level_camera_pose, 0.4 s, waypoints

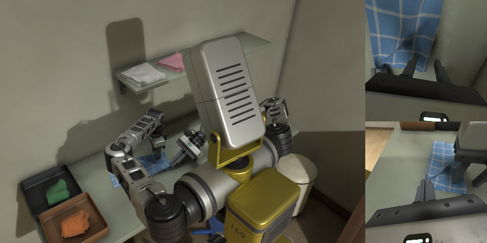R -41 894 889, -72 50 -48, -64 -24 73, 2. L -116 901 965, -3 100 8, -38 -8 92, 44. Base. Camera 917, 0 60 80, 100 0 0
R490723472428550452436476573002 L471725491497600508462492592044 B500500500

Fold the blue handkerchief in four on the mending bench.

R491724471428550452436477573000 L471726491497600508462491592044
